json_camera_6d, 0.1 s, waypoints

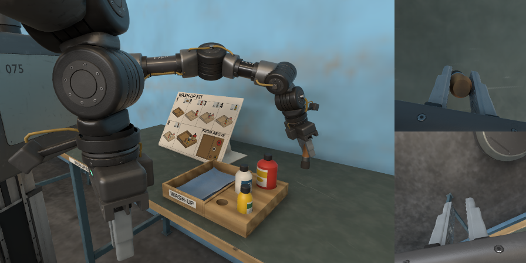R -99 146 316, 1 96 27, -51 -22 83, 18. L 389 70 838, 44 84 32, 19 26 -95, 25. Base. Camera 401, -2 -96 -27
{"right": {"position": [-0.099, 0.146, 0.316], "rotation": [-0.858, 0.148, -0.492, -0.514, -0.223, 0.828], "gripper": 0.018}, "left": {"position": [0.389, 0.070, 0.838], "rotation": [0.878, -0.476, 0.045, 0.192, 0.264, -0.945], "gripper": 0.025}, "base": [0.000, 0.000, 0.000]}

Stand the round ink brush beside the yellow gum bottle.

{"right": {"position": [-0.100, 0.147, 0.315], "rotation": [-0.862, 0.145, -0.485, -0.506, -0.223, 0.833], "gripper": 0.018}, "left": {"position": [0.341, -0.004, 0.788], "rotation": [0.878, -0.477, 0.048, 0.196, 0.265, -0.944], "gripper": 0.020}, "base": [0.000, 0.000, 0.000]}
